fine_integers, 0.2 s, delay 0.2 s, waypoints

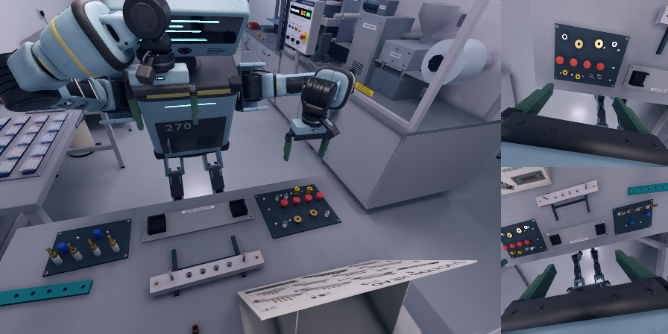R 424 -74 380, 0 0 -100, -1 -100 0, 110. L 418 318 212, -1 0 -100, -8 -100 0, 110. Base. Camera 947 -57 657, -73 27 -63, 30 95 6
42448,-7428,37999,-31404,127,-2,11000,41797,31799,21162,31388,-1269,-143,11000,0,0,0

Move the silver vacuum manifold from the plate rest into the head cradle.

41759,-5765,31014,-31367,1899,-13,11000,41786,31766,21136,31351,-1253,-152,11000,-79,-25,2
